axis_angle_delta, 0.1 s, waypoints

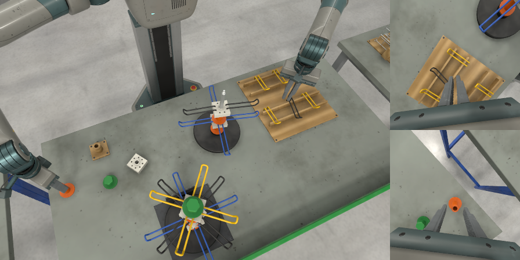R 558 -603 76, 0 0 -100, -78 -62 0, 52. L 569 335 107, 0 0 -100, -73 -69 0, 9. Base. Camera 975 -267 944, -43 20 -88, 40 92 1

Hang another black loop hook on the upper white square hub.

right position: 0.0 0.0 0.0
left position: 0.8 1.8 -1.0; rotation: 0.01 0.01 1.00 9.0; gripper: 3.0
base: 0.0 0.0 0.0
